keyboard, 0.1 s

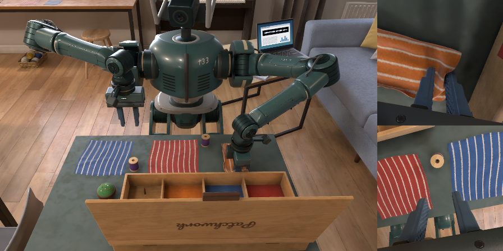R -190 564 734, 0 100 0, -100 0 -2, 35. L 169 732 679, 0 100 8, 2 8 -100, 16. Base. Camera 746, 0 62 79, 100 0 0

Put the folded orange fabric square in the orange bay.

L> r1 w2 x8
